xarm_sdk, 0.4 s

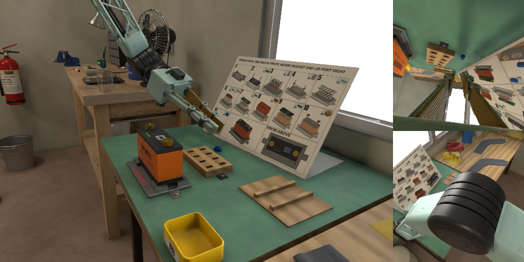R 1017 -122 85, 35 -81 -47, 92 39 1, 22. Camera 620 -736 325, 46 82 -34, 88 -48 2
arm.set_servo_cartesian([1017.0, -122.1, 84.5, 178.6, 61.9, 111.5])
arm.set_gripper_position(108)

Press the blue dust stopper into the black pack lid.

arm.set_servo_cartesian([1021.7, -118.0, 53.7, 179.5, 65.1, 114.9])
